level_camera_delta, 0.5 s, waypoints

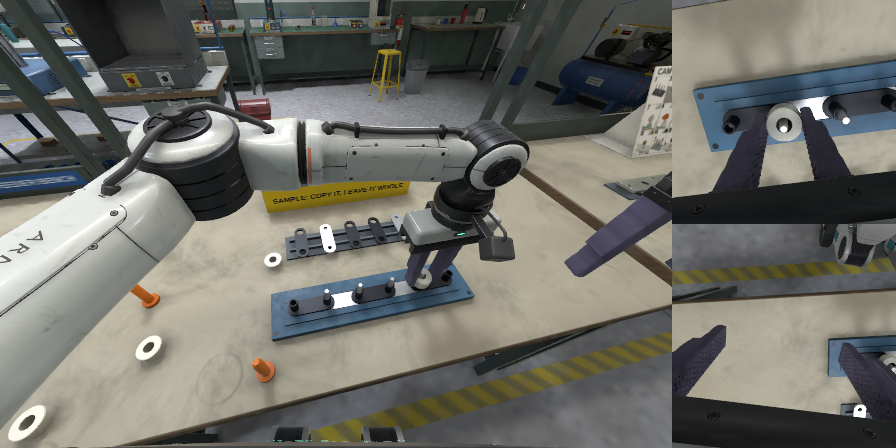R 390 249 164, 0 100 0, -100 0 0, 128. L 169 388 230, 0 100 0, -98 0 -21, 38. Base. Camera 448, 0 72 69, 100 0 0

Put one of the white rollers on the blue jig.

R500500500 L501506500500500500490 B500500500
